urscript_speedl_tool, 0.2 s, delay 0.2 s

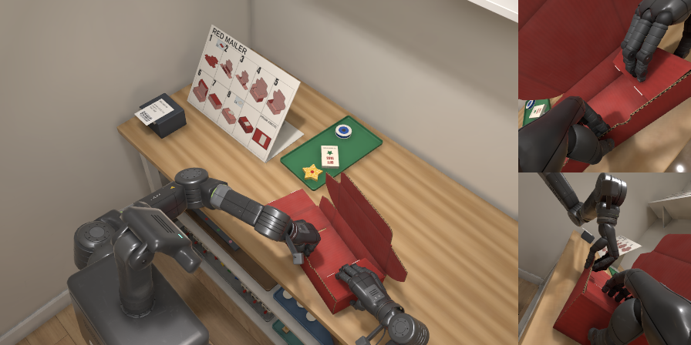R 221 1183 554, -24 87 43, -42 -49 76, 62, tips 15 10 124, 21 86 125, 5 87 126, -12 84 122, -27 85 110. L 112 1189 662, -6 100 -4, -89 -7 -45, 0, tips 15 -37 124, 22 -49 125, 4 -50 125, -13 -48 122, -27 -49 109. Base. Camera 2045, -1 78 63, 100 1 0

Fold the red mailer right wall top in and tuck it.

speedl(in_tool([-0.004, 0.003, 0.002, 0.04, 0.01, -0.02]), a=5) # right
rq_move(148) # right
set_thumb([0.000, 0.016, 0.000]) # right
set_index([0.000, -0.007, 0.000]) # right
set_middle([0.001, -0.006, 0.001]) # right
set_ring([0.000, 0.000, 0.000]) # right
set_little([0.000, -0.009, 0.004]) # right
speedl(in_tool([0.000, 0.000, 0.000, 0.00, 0.00, 0.00]), a=5) # left
rq_move(253) # left
set_thumb([0.000, 0.000, 0.000]) # left
set_index([0.000, 0.000, 0.000]) # left
set_middle([0.000, 0.000, 0.000]) # left
set_ring([0.000, 0.000, 0.000]) # left
set_little([0.000, 0.000, 0.000]) # left
set_base([0.000, 0.000, 0.00])
